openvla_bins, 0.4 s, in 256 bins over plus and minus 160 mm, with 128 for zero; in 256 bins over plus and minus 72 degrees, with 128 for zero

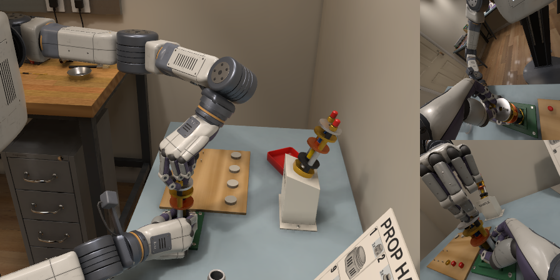R -60 160 949, 15 -15 98, 99 -4 -16, 7, tips 22 31 124, 17 63 125, 6 43 72, -10 40 64, -21 39 58. L -59 79 890, -2 88 48, 86 -23 45, 5, tips 16 -36 124, 25 -56 125, 6 -57 125, -10 -43 56, -22 -42 51. Base. Camera 1475, 1 -87 -50

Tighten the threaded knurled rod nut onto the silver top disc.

128 128 128 128 128 128 22 128 128 128 128 128 128 128 128 128 128 128 128 128 128 128 128 128 128 128 129 129 0 128 128 128 128 128 128 128 128 128 128 128 128 128 128 128 128 128 128
